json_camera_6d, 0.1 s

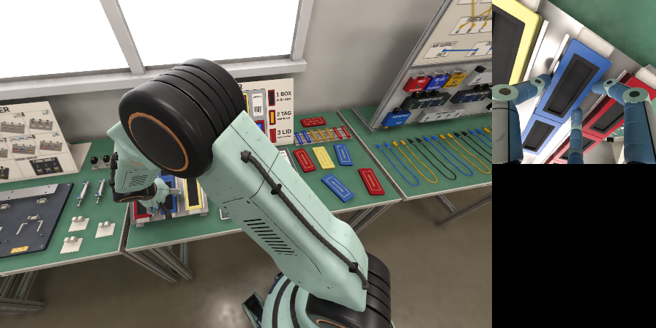R -297 116 716, -7 27 96, -98 14 -12, 58, tips 0 -43 146, 26 21 145, -27 21 145. Base. Head -34 51. Camera 1525, 0 -63 -77
{"arm": {"position": [-0.297, 0.116, 0.716], "rotation": [0.170, 0.952, -0.254, -0.983, 0.145, -0.115], "gripper": 0.058, "thumb": [0.000, -0.043, 0.146], "index": [0.026, 0.021, 0.145], "middle": [-0.027, 0.021, 0.145]}, "base": [0.000, 0.000, 0.000], "head": [-0.588, 0.886]}

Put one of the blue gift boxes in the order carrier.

{"arm": {"position": [-0.297, 0.116, 0.715], "rotation": [0.171, 0.952, -0.254, -0.983, 0.145, -0.116], "gripper": 0.043, "thumb": [0.000, -0.026, 0.143], "index": [0.025, 0.009, 0.143], "middle": [-0.026, 0.009, 0.143]}, "base": [0.000, 0.000, 0.000], "head": [-0.588, 0.886]}
